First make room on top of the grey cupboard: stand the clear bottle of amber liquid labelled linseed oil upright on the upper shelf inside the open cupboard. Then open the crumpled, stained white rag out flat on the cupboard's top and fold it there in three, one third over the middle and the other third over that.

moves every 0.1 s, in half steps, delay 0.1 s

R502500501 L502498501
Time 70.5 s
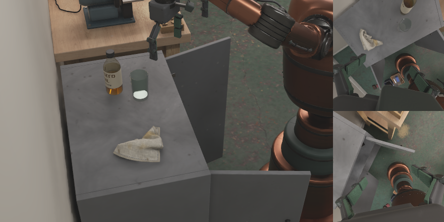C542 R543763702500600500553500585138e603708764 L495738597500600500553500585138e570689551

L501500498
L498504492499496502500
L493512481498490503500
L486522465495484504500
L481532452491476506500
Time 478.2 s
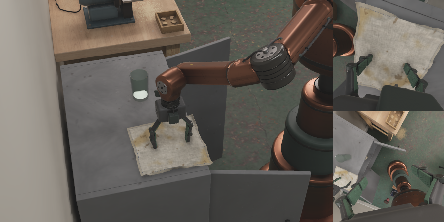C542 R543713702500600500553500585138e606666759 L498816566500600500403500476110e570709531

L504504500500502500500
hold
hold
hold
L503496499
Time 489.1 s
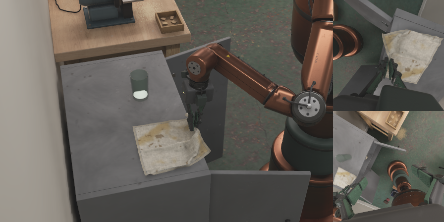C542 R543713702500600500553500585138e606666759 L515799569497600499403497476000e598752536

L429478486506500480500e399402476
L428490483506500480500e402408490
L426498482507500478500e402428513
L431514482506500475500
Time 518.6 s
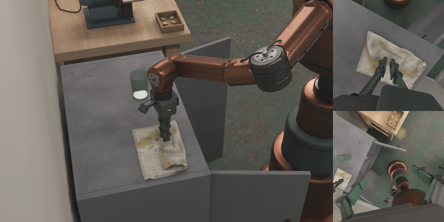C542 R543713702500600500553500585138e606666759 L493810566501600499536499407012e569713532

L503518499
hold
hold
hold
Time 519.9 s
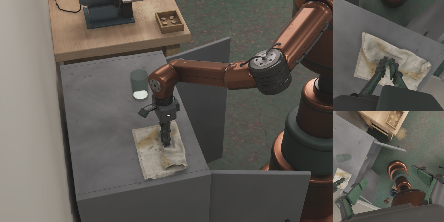C542 R543713702500600500553500585138e606666759 L493814566501600499533499405012e569716533

L502506497
L504504493500500500508
L505504489
L506506487498500499516
L506506487
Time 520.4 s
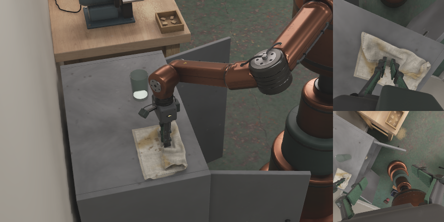C542 R543713702500600500553500585138e606666759 L493814565500600500532499405023e570715532

L506506487499500497507
L507508485
L506506487500500500510
L507506485498500499500
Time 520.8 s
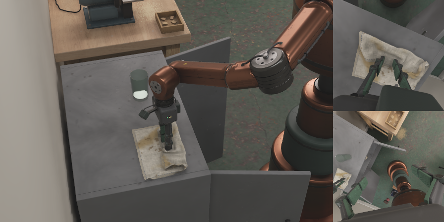C542 R543713702500600500553500585138e606666759 L494814563501600500532499405037e570714532

L506506487498500499509
L507508485
L506506487498500499508
L507506485
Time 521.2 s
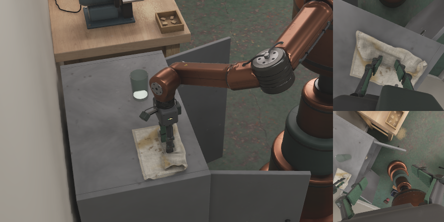C542 R543713702500600500553500585138e606666759 L495814562501600500532499405053e571713531

L506506487498500499507
L507508488
L506506490500500500508
L506508490
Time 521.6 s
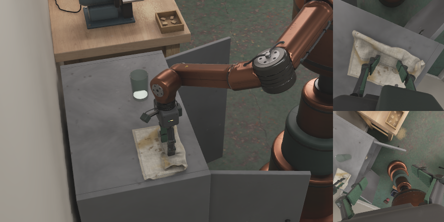C542 R543713702500600500553500585138e606666759 L495814560501600499532499405067e572712530

L505506489498500499508
L505506489
L506506490498500499506
L506506490
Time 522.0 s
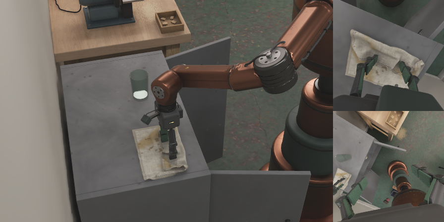C542 R543713702500600500553500585138e606666759 L496814558501600499532499405082e572712530

L505506492500500500506
L506506490
L504506490500500500505
L505506489
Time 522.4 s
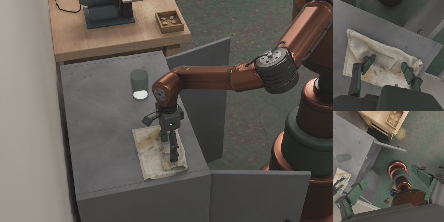C542 R543713702500600500553500585138e606666759 L496815557501600500532499405095e573712529

L504506490498500499505
L504506490
L504504493498500499505
L505506492
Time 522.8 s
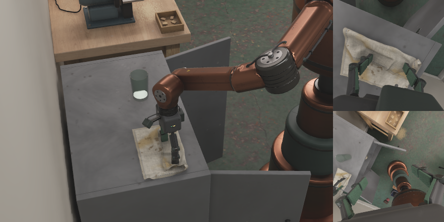C542 R543713702500600500553500585138e606666759 L497816555501600499532499405110e573712529

L504504493498500499504
L504506493
L502504494500500500504
L504506493
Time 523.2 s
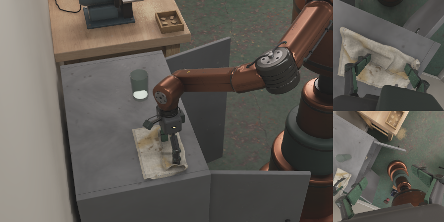C542 R543713702500600500553500585138e606666759 L497816554501600499532499405117e574712529

L502504494500500500503
L504504493
L502502494498500499504
L504504493
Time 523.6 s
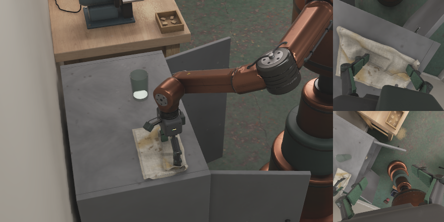C542 R543713702500600500553500585138e606666759 L498817553501600500532500405125e574712529

L500504496498500499503
L502504497
L501502498
hold
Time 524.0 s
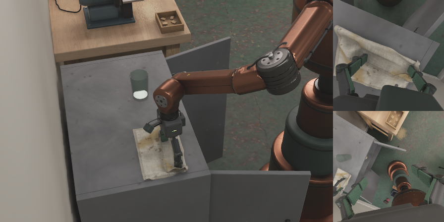C542 R543713702500600500553500585138e606666759 L498818552502600499532499405131e574712529

L501504498
hold
hold
hold
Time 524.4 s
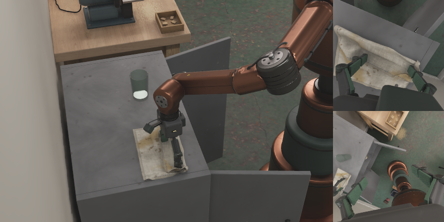C542 R543713702500600500553500585138e606666759 L498818552501600500532499405131e574712529

L502502501499498502500
L502504501501498503500
hold
hold
L502504501500496500500
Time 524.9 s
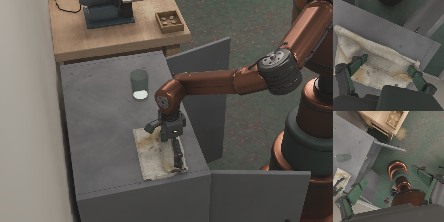C542 R543713702500600500553500585138e606666759 L498818552500600500532500405131e575712528

L501504503500492500500
L498504506500486500500
L498504511500478500500
L495504516502470501500
